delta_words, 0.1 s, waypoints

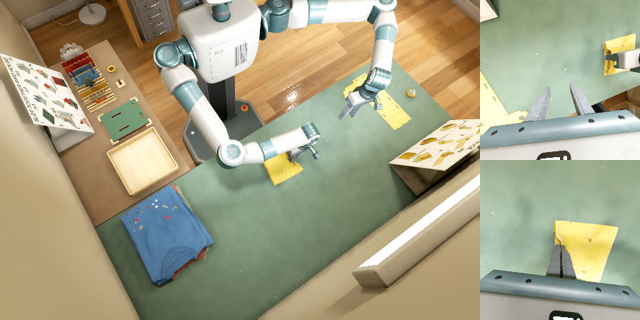R 259 1437 550, -12 99 -6, -88 -13 -45, 2. L 488 1279 698, -16 98 -7, -91 -17 -38, 50. Base. Camera 1452, 1 94 35, 100 -1 0

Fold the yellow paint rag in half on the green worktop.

R right 8 down 4 away 4 tipaway 0 close 2 L right 0 tipaway 0 B500500500
